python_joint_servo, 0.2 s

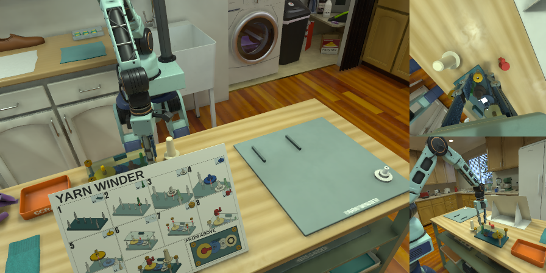R joints 25 32 19 108 -14 43 -72, 494 -86 88, 0 0 -100, 96 -30 0, 35. Torso joints 380. Base. Camera 1272 -154 740, -75 25 -61, 36 93 -6
arm.servo_j([0.444, 0.559, 0.324, 1.877, -0.245, 0.742, -1.255])
arm.gripper.move(0.035)
torso.move(0.380)
base.move(0.000, 0.000, 0.000)

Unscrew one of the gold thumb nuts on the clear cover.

arm.servo_j([0.338, 0.546, 0.197, 1.874, -0.157, 0.738, -0.834])
